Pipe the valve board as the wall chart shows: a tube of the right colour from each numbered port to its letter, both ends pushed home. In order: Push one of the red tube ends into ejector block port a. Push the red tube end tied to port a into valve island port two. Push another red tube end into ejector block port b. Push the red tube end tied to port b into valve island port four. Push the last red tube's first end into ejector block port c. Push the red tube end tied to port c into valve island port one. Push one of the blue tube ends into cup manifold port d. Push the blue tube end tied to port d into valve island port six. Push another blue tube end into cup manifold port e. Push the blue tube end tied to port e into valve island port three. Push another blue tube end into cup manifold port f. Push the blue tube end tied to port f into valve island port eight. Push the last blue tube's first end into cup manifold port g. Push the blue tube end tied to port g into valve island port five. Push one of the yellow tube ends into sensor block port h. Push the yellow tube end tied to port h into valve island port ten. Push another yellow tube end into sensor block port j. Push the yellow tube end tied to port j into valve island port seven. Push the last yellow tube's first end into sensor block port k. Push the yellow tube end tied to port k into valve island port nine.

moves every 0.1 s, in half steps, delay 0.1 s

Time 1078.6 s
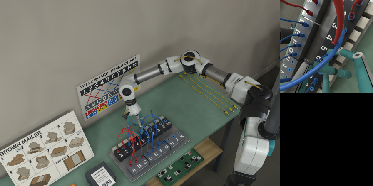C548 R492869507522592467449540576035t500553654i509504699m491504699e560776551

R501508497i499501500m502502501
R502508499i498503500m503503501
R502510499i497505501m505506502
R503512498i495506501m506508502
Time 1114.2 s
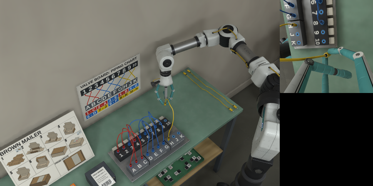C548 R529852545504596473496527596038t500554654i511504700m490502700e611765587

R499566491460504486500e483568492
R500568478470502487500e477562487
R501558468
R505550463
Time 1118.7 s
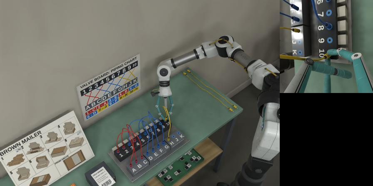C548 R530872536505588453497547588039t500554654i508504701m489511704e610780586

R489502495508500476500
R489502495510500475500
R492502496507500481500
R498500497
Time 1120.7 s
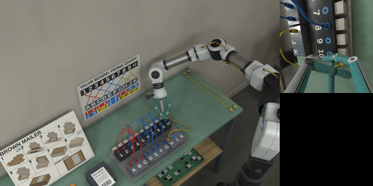C548 R528873536518589457504543590040t500554654i488502694m507513699e599780580

hold
hold
hold
hold
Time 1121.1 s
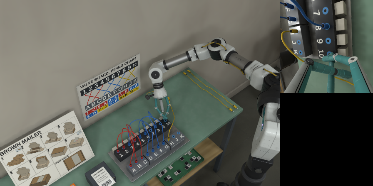C548 R528873536518589457504543590040t500554654i488502694m507513699e599780580

hold
hold
hold
hold
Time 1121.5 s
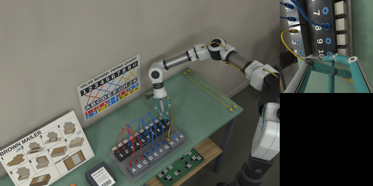C548 R528873536518589457504543590040t500554654i488502694m507513699e599780580

Ri502502500m499494499
Ri515500503m486492499
Ri515501504
Ri515504504m486496500
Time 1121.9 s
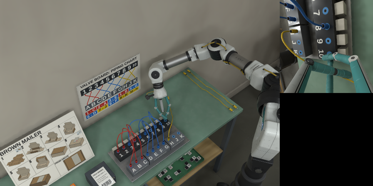C548 R528873536518589457504543590033t500554654i494498694m500510698e599780580

Ri512508503m487502501
Ri512507502
Ri511507502
hold
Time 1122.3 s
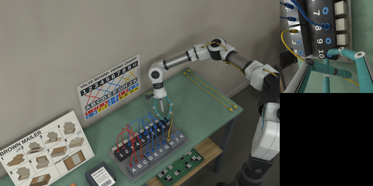C548 R528873536518589457504543590044t500554654i512507698m484510699e599780580

hold
hold
R503478508508500502500i501500500
R503460519517500503500
R509446542532498505500
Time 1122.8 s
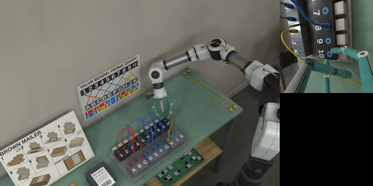C548 R528873536518589458504542591049t500554654i517510699m483510699e599780580

R517448558547498505500e512428511
R524456576562496507500
R527468585570496509500
R527486585578496509500
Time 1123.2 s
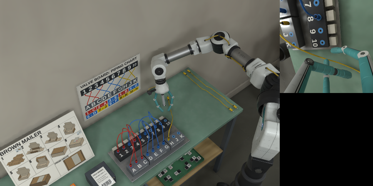C548 R531865549514598485501515599049t500554654i517510699m483510699e603765583

R525502582578496509500
R521518572579496507500
R518526567578494509500
R516534561576496510500e448510469
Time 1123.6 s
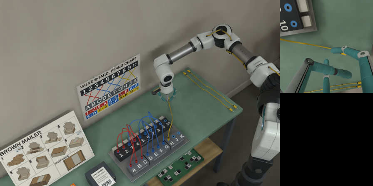C548 R535866566509595529499471596049t500554654i517510699m483510699e599758580

R515540559570496509500
R514548553563496508500e453560473
R510554548555496507500e455566472
R511558538545496506500
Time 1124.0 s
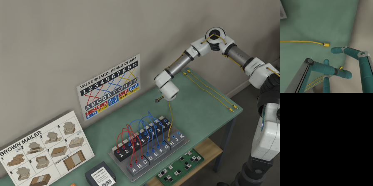C548 R536871578504579561500439579049t500554654i517510699m483510699e592761576

R509556535537498505500
R508548526528498503500
R506538520521498503500
R505524511
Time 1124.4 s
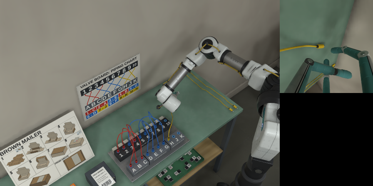C548 R537880586502563578500422563049t500554654i517510699m483510699e585772571

hold
hold
hold
R500504493
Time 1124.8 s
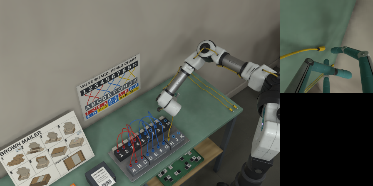C548 R538883587500559581501419559049t500554654i517510699m483510699e584775569

R499512491
R499520488
R501526490
R502526496
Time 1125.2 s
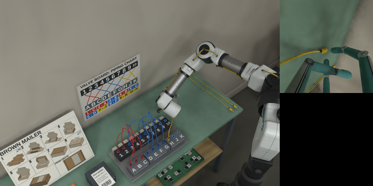C548 R538886586500559581501419559049t500554654i517510699m483510699e583777568

R501522502
R502516506
R501512504e508520504
R501506502
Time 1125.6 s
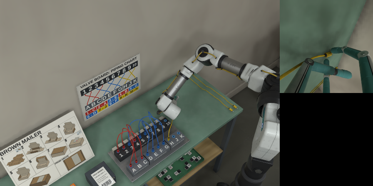C548 R538890587500559581501419559049t500554654i517510699m483510699e582780567

hold
hold
hold
Ri496498501m504498501
hold
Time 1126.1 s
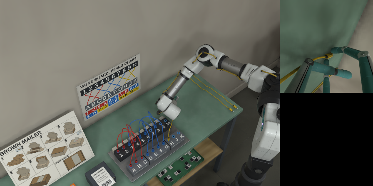C548 R538890587500559581501419559048t500554654i517509700m483510700e583781568

Ri495497501m505497501
Ri494496500m506496500
Ri493496499m506496499
Ri492495498m507495498
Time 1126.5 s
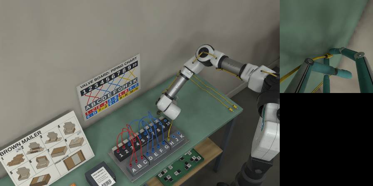C548 R538890587500559581501419559041t500554654i512507701m488507701e583781568

Ri491494497m508494497
Ri490494496m509494497
Rm510494496
Ri490494496
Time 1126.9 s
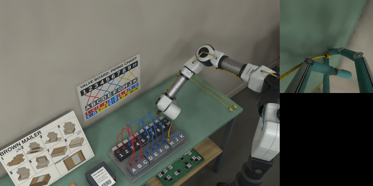C548 R538890587500559581501419559039t500554654i511506700m489506701e583781568

hold
Ri490495496
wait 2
R501482497497500499500i492496497m508496497
R501462497494500499500
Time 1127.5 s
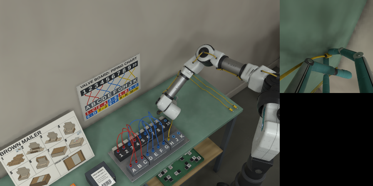C548 R538890587500559581501419559039t500554654i510505700m489505700e583781568

R502432499490502499500i492498497
R501410497486502500500m507500498
R499392498477504501500
R497380495472504502500
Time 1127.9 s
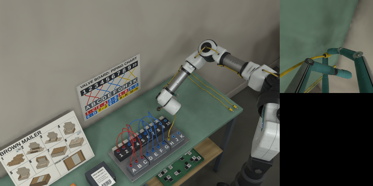C548 R538881587501563578501422563038t500554654i511503700m489503700e587774572

R494374492474504500500
R492372484481504501500
R488376474
R485380467
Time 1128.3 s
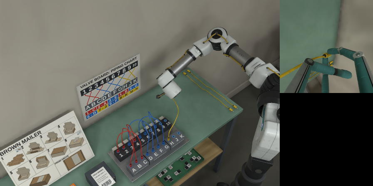C548 R536859585502574567503433574038t500554654i510503700m489503700e599758580

R485384455499498498500
R484388446
R482394433500494500500
R481406421497494499500
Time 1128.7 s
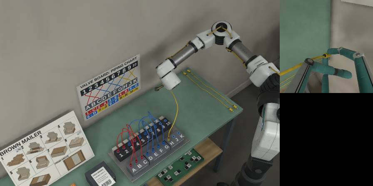C548 R534842579502575566502434575038t500554654i510503700m489503700e599752579

R482422411490492499500
R483442408477492498500e490472485
R487470422463492498500
R489496440451494499500
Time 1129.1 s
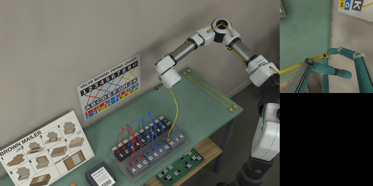C548 R531829565499578562499438578038t500554654i510503699m489503700e596745575

R494520458444496499500
R495532467441496498500
R496536472440498497500
R498540472440498497500
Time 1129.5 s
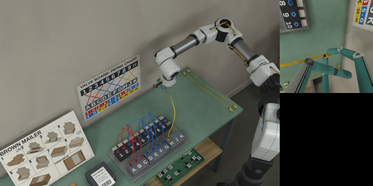C548 R529832554498595532495468595038t500554654i510503699m489503700e603751581

R501542476440500497500
R501544480438500498500
R502548484440500499500
R501554490441502498500
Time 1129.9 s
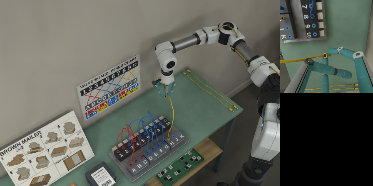C548 R529839549501600502494498600038t500554654i510503699m489503700e608758585

R501560494441502498500
R500564500440502497500
R499568503443502494500
R499568503448504491500
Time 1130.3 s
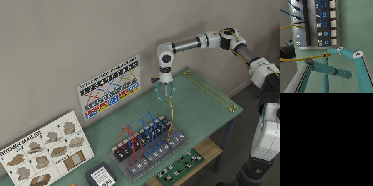C548 R529850545503593463495537593038t500554654i510503699m489503700e614774588

R501570490459504489500e477562487
R500568478471502488500
R502560467484500494500
R503550465
